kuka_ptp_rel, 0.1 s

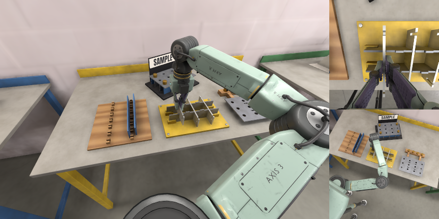R joints 62 105 -75 106 -72 99 35, 684 -49 927, 0 1 -100, 22 -97 0, 4. Torso joints 585. Base. Camera 239 2 1320, 73 2 -68, 3 -100 0

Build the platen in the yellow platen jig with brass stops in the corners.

PTP_REL {A1 0.03, A2 -0.26, A3 -0.36, A4 0.26, A5 -0.33, A6 -0.32, A7 0.08}
GRIP(0.0)
